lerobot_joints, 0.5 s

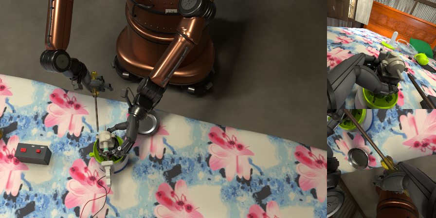R joints 8 82 4 39 9 74 59, 580 -59 158, -36 89 -28, 11 -26 -96, 0, tips 26 44 97, 17 33 55, 5 33 55, -8 28 50. L joints 10 103 35 33 -31 -20 44, 773 -6 138, 55 -76 -34, -81 -59 0, 56, tips 12 -4 105, 17 -72 105, 4 -72 106, -11 -76 102. Torso joints 8. Camera 1172 264 1273, -44 -11 -89, -25 97 1
{"right_j1.pos": 8.2, "right_j2.pos": 82.1, "right_j3.pos": 3.6, "right_j4.pos": 39.1, "right_j5.pos": 9.4, "right_j6.pos": 73.6, "right_j7.pos": 59.3, "right_grip.pos": 0, "right_thumb_x.pos": 25.7, "right_thumb_y.pos": 44.0, "right_thumb_z.pos": 97.1, "right_index_x.pos": 17.0, "right_index_y.pos": 33.0, "right_index_z.pos": 54.6, "right_middle_x.pos": 4.9, "right_middle_y.pos": 33.0, "right_middle_z.pos": 54.6, "right_ring_x.pos": -7.9, "right_ring_y.pos": 28.2, "right_ring_z.pos": 49.8, "left_j1.pos": 9.9, "left_j2.pos": 103.4, "left_j3.pos": 34.8, "left_j4.pos": 33.5, "left_j5.pos": -30.8, "left_j6.pos": -19.9, "left_j7.pos": 44.3, "left_grip.pos": 69, "left_thumb_x.pos": 11.7, "left_thumb_y.pos": -3.6, "left_thumb_z.pos": 104.7, "left_index_x.pos": 17.4, "left_index_y.pos": -71.9, "left_index_z.pos": 105.4, "left_middle_x.pos": 3.9, "left_middle_y.pos": -72.3, "left_middle_z.pos": 105.7, "left_ring_x.pos": -10.6, "left_ring_y.pos": -76.0, "left_ring_z.pos": 102.2, "t1.pos": 7.8}

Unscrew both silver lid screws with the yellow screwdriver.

{"right_j1.pos": 9.0, "right_j2.pos": 81.2, "right_j3.pos": 4.2, "right_j4.pos": 41.2, "right_j5.pos": 10.0, "right_j6.pos": 73.4, "right_j7.pos": 58.3, "right_grip.pos": 0, "right_thumb_x.pos": 25.8, "right_thumb_y.pos": 45.2, "right_thumb_z.pos": 96.7, "right_index_x.pos": 17.3, "right_index_y.pos": 35.6, "right_index_z.pos": 48.6, "right_middle_x.pos": 4.9, "right_middle_y.pos": 35.5, "right_middle_z.pos": 48.7, "right_ring_x.pos": -8.2, "right_ring_y.pos": 32.3, "right_ring_z.pos": 47.9, "left_j1.pos": 10.0, "left_j2.pos": 103.4, "left_j3.pos": 34.9, "left_j4.pos": 33.6, "left_j5.pos": -30.9, "left_j6.pos": -19.9, "left_j7.pos": 44.4, "left_grip.pos": 51, "left_thumb_x.pos": 12.7, "left_thumb_y.pos": -35.6, "left_thumb_z.pos": 99.7, "left_index_x.pos": 16.9, "left_index_y.pos": -51.7, "left_index_z.pos": 102.7, "left_middle_x.pos": 3.6, "left_middle_y.pos": -60.9, "left_middle_z.pos": 103.7, "left_ring_x.pos": -11.1, "left_ring_y.pos": -71.0, "left_ring_z.pos": 102.5, "t1.pos": 7.9}
